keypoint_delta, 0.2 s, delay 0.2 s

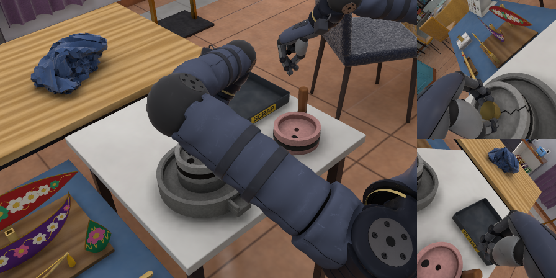R 165 584 943, 0 100 0, -88 0 47, 0, tips 15 57 119, 23 48 124, 5 39 119, -10 43 56, -22 42 51. L -70 650 750, -1 100 0, 84 0 54, 26, tips 15 -25 124, 24 -66 125, 7 -66 126, -10 -43 56, -22 -42 51. Camera 785, -5 65 76, 100 8 0

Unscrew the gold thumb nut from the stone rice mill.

R500499500t507529478i495482490m499490493r500500500l500500500 L500497500488499492513500508t501481495i498510497m500511496r500500500l501501501
